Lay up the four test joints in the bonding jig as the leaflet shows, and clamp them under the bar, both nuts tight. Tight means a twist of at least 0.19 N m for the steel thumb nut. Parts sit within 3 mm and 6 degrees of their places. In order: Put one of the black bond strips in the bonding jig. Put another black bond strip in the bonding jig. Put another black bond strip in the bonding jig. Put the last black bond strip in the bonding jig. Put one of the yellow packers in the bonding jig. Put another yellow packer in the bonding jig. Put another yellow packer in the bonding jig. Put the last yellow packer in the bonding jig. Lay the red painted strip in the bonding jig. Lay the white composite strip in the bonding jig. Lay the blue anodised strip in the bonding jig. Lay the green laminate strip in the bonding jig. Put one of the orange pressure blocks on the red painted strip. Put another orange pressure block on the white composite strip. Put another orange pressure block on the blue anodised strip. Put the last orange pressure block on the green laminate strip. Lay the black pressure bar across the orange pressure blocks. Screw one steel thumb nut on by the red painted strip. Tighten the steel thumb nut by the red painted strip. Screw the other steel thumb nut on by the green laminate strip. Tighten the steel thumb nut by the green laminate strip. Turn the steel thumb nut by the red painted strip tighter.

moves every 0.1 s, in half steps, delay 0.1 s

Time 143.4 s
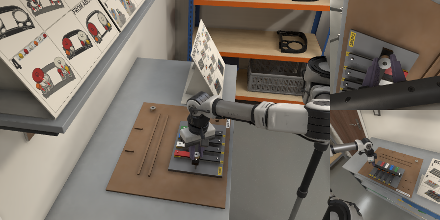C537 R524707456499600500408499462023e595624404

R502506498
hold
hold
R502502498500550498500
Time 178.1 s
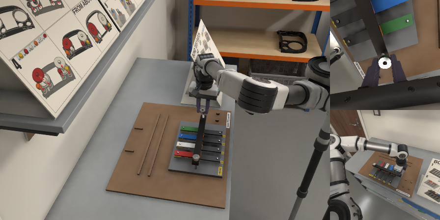C537 R536704518500600500404500529024e561625434

hold
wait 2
R502500498
R504500496
R503502494
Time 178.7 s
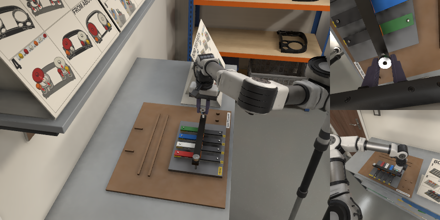C537 R536704518500600500404500529024e561625434

R502508498
R502512500
R502512500
R500512500
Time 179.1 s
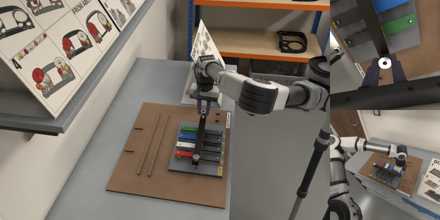C537 R537705517500600500404500529024e561625433

R500512500
R500512502
R500510502
R500506500
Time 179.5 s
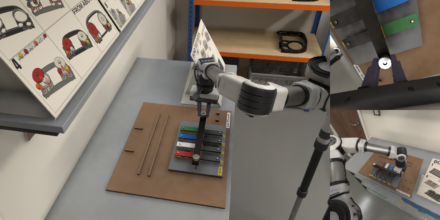C537 R537708517500600500404500529024e561627433

hold
hold
R500506500500550500500
R500506500500598500500
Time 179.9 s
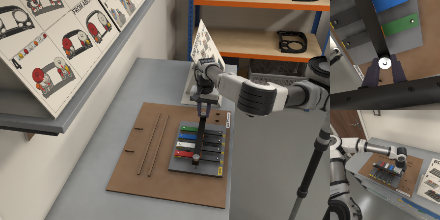C537 R537708517500600500406500533024e561627433

R500506500500620500500
R500504500500622500500
R500504500500622500490
R500504500500622500500
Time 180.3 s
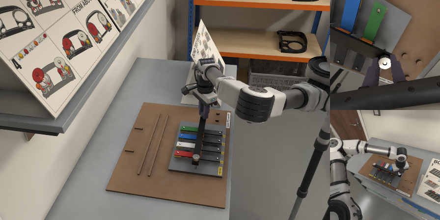C537 R537708517500600500464500593023e560631432

R502504500500622500500e495532492
R502504500500624500500
R502502500500624500500
R502502500500622500500
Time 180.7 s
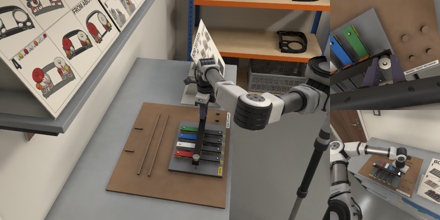C537 R537708517500600500550500586023e559637431

R502502500500622500500
R502502500500622500500
R502502500500624500500
R502502500500624500500
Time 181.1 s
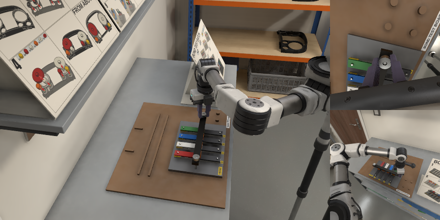C537 R537708517500600500599500515022e559640430

R502502500500622500500
R502502500500622500500
R502502500500622500500e498520500
R502502502500622500500
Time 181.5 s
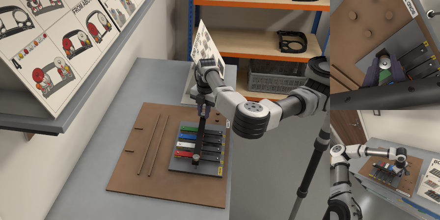C537 R537708517500600500574500432022e558643430

R502502502500624500500
R502500500500624500500
R502500500500622500500
R502500500500622500500
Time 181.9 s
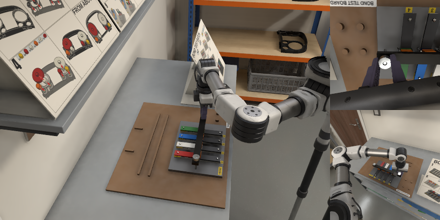C537 R537708517500600500493500400022e558647429

R502500500500624500500
R502500500500616500514
R502500500500572500511
R502500500500528500500
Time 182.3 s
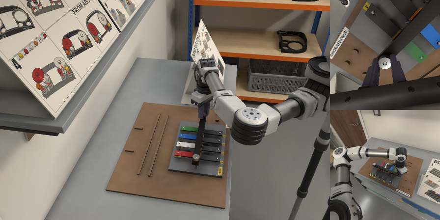C537 R537708517500600500422500438022e558649429

hold
hold
hold
R500500500500492500500
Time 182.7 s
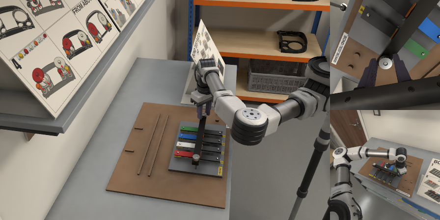C537 R537708517500600500418500442033e558649429

R500500500500450500500e500500500
R500498498500404500500
R500498498500382500500
R500500500500378500500
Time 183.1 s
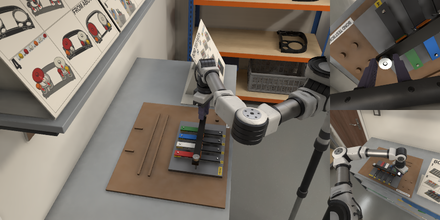C537 R537708517500600500453500412033e558648429

R500502500500378500500
R498500500500378500500e500496500
R498500500500378500500
R500500500500378500500
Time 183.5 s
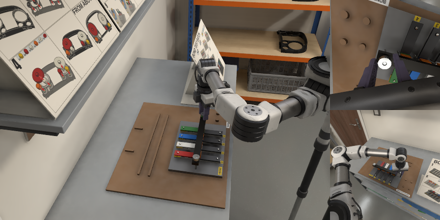C537 R537708517500600500540500409033e558646429

R500500500500378500500
R500500500500378500500
R500500500500378500500
R500500500500378500500
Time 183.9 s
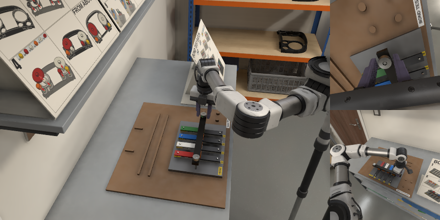C537 R537708517500600499597500475033e558643430

R500498500500380500500
R500498500500380500500
R500500500500378500500
R500500500500378500500e502486502
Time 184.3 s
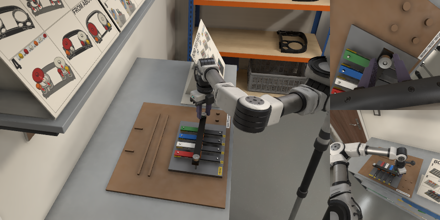C537 R537708517500600500580500560033e559639431

R500500500500378502500
R500500502500378502500
R500500502500378500500
R500500502500378500500
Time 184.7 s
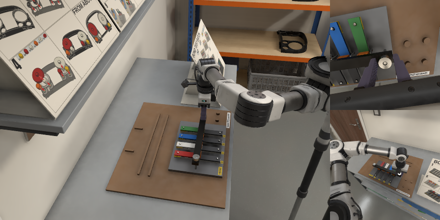C537 R537708517500600500503500600033e559635431

R502502500500378500500
R502500502500378500500e504480502
R502500500500378500500
R500500500500386500479
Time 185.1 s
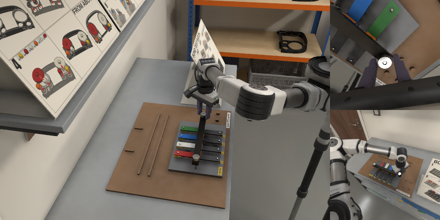C537 R537708518500600500423500564033e560630433

R500500500500430500500
R500498500500474500500
hold
hold
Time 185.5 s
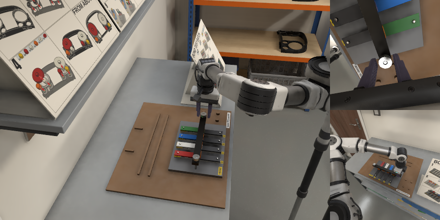C537 R537708517500600500403500526027e561626434

hold
hold
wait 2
R502500498500552500500
R502500498500602500500
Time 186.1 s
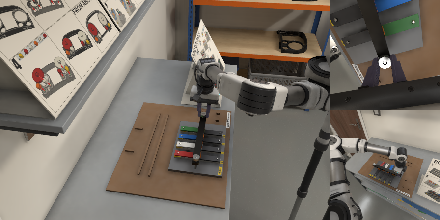C537 R537708518500600500403500526023e561626433

R502500498500622500500
R502500498500622500500
R502500500500622500500
R500500500500622500500e495530492
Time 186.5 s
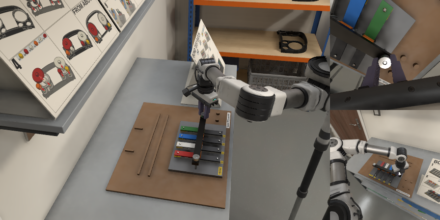C537 R537708517500600500452500588023e560631432

R500500500500622500500
R500500500500622500500
R500500500500622500500
R500500502500622500500
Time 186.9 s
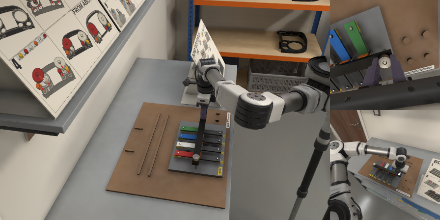C537 R537708517500600500539500592023e559636431

R498500502500622500500
R498500502500622500500
R498500502500622500500
R498500502500622500500
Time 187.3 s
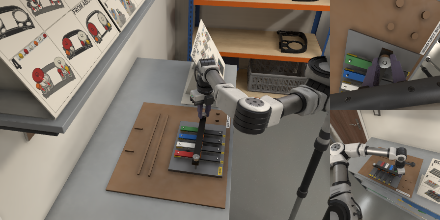C537 R537708517500600500596500527023e559640430

R500500502500622500500e498524496
R500500502500622500500
R500498502500622500500
R502498502500624500500
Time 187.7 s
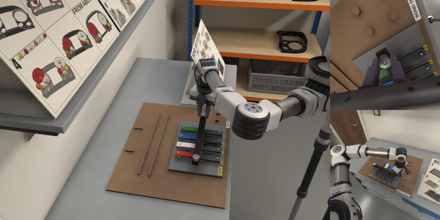C537 R537708517500600500581500441023e558644430

R502498502500622500500
R502498502500622498500
R502498502500622498500
R504498500500622500500
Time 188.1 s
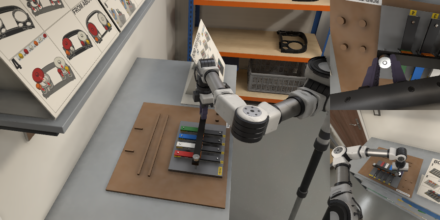C537 R536708517500600500504500400023e558647429

R504498500500622500500
R504498500500614500514
R504498500500572500511
R504498500500528500500
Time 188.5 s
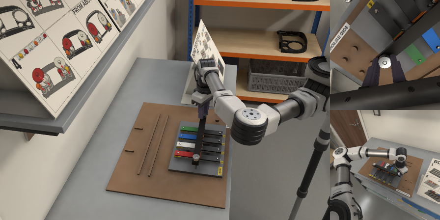C537 R536708518499600501426500433023e558649429

hold
hold
hold
R498500500498490498500
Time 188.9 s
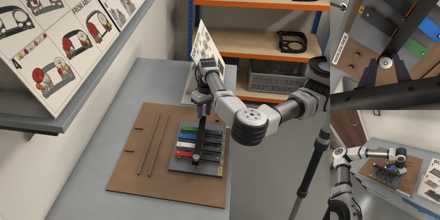C537 R537708517499600501418500443034e558649429

R498500500500450498500
R500500500500406500500e500498500
R500500498500382500500
R500500498500378500500
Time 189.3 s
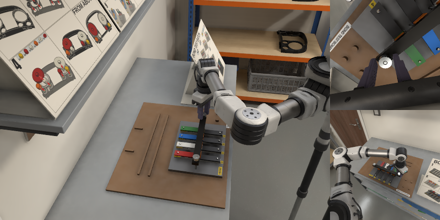C537 R537708517500600500443500418034e558649429

R500500500500378500500
R500500500500378500500
R500500500500378500500
R500498500500378500500
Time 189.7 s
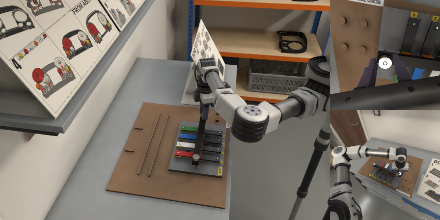C537 R537708517500600500529500404034e558646430

R500498500500378500500e500490502
R500500500500378500500
R500502500500378500500
R502500502500378500500
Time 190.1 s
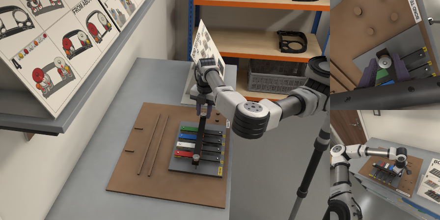C537 R537708517500600500593500464034e558643430

R500500502500378500500
R500500500500378500500
R500500500500378500500
R500500500500380500500
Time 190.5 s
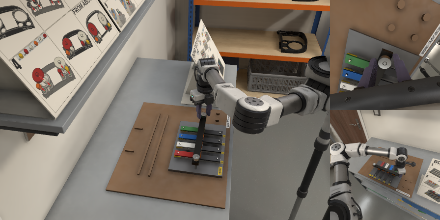C537 R537708518500600500586500550034e558639431

R500498498500380500500e504486500
R500498498500378502500
R500500500500378502500
R500500500500378500500
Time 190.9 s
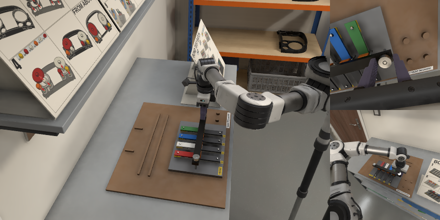C537 R537708517500600500515500599034e559635431

R500500500500378500500
R500500500500378500500
R500500500500378500500
R500500500500386500479e504480506
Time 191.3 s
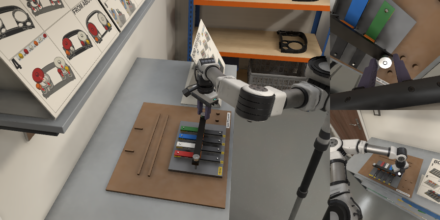C537 R537708517500600500432500573034e560629432

R500500500500428500500
hold
hold
hold
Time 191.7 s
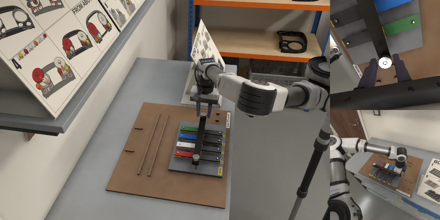C537 R537708517500600500404500527028e561627433

hold
hold
hold
R502500502500550500500
R502500502500600500500
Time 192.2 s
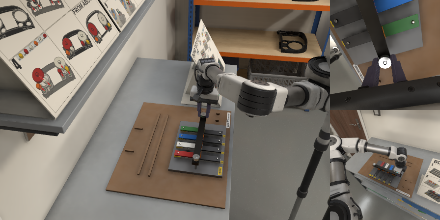C537 R537708517500600500405500531023e561627433

R502500502500620500500
R500500498500622500500
R500500498500622500500
R500500500500622500500
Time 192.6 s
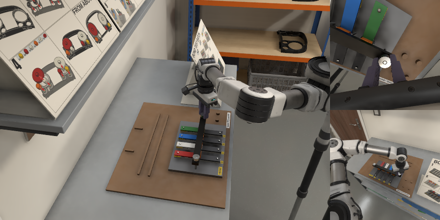C537 R537708517500600500463500593023e560631432

R500500500500622500500
R500500500500622500500
R500500500500622500500e496528496
R500500500500622500500
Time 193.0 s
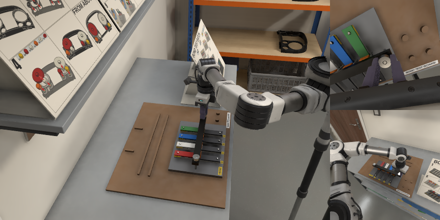C537 R537708517500600500550500587023e559636431

R500500500500622500500
R502500502500622500500
R502502502500622500500
R502502502500622500500
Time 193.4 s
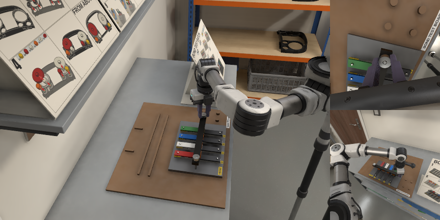C537 R537708517500600500599500515023e559641430

R502500502500622500500
R502500504500622500500
R502500504500622500500
R502500502500622500500
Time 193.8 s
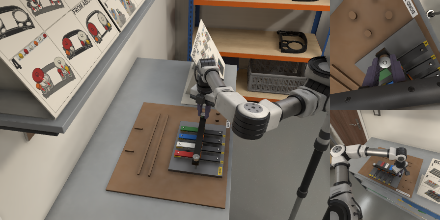C537 R537708517500600500574500432023e558644430

R502500502500622500500
R502500502500622500500e498518500
R504500502500622500500
R504500502500622500500
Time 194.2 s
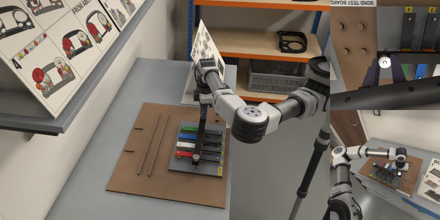C537 R537708517499600500493500400023e558647429

R504500502500622500500
R502500500498614500514
R502500500498572500511
R502500500500526500500
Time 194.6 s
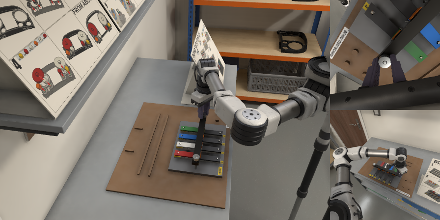C537 R537708517500600500421500438023e558649429

R502498500500504500500
hold
hold
R500502500500492500500
